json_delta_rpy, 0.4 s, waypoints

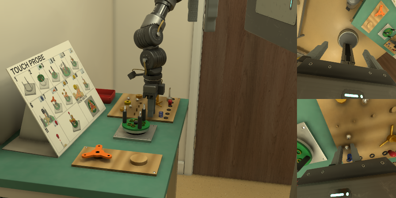R 348 -439 16, 0 0 -100, -38 -93 0, 25. L 365 128 452, 0 0 -100, 0 -100 0, 110. Camera 638 967 592, -18 -92 -34, -98 18 3

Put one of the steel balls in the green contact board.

{"right": {"position": {"x": 0.3, "y": -0.2, "z": 1.6}, "grip": 0.09}, "left": {"rotation": {"roll": 0.0, "pitch": 0.0, "yaw": 0.1}}}
